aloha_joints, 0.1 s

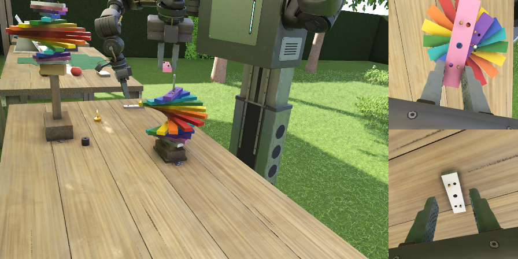R joints 94 73 -126 124 -67 -3 -21, 279 -435 63, -22 9 -97, -37 -93 -1, 42. L joints 125 14 -122 113 -41 29 -110, 442 56 287, -13 -22 -97, -84 54 -1, 23. Torso joints 775. Base. Camera 952 721 427, -64 -68 -36, -74 66 9
[2.185, 0.246, -2.129, 1.970, -0.720, 0.502, -1.923, 0.21, 1.646, 1.272, -2.201, 2.168, -1.168, -0.052, -0.361, 0.38, 0.775, 0.000, 0.000, 0.000]

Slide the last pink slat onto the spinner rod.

[2.185, 0.236, -2.126, 1.976, -0.719, 0.504, -1.943, 0.00, 1.646, 1.272, -2.201, 2.169, -1.168, -0.053, -0.361, 0.38, 0.775, 0.000, 0.000, 0.000]
